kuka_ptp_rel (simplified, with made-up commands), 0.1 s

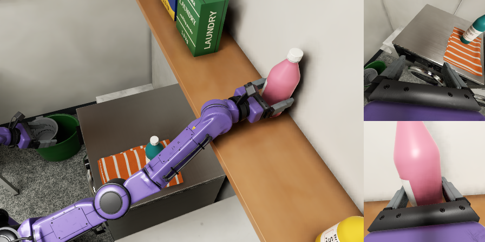R joints 113 49 104 25 34 33 13, 685 -741 621, 78 -63 0, -63 -78 0, 79. L joints 46 44 113 134 -136 -84 -101, 469 31 181, 70 -37 -62, -47 -88 0, 93. Torso joints 830. Camera 56 -666 1235, 55 17 -82, 39 -92 7

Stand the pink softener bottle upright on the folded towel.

R: PTP_REL {A1 0.80, A2 3.03, A3 -1.01, A4 6.08, A5 -2.42, A6 3.38, A7 1.98}
R: GRIP(68.8)
L: PTP_REL {A1 -0.07, A2 0.16, A3 0.02, A4 0.29, A5 -0.07, A6 -0.09, A7 0.12}
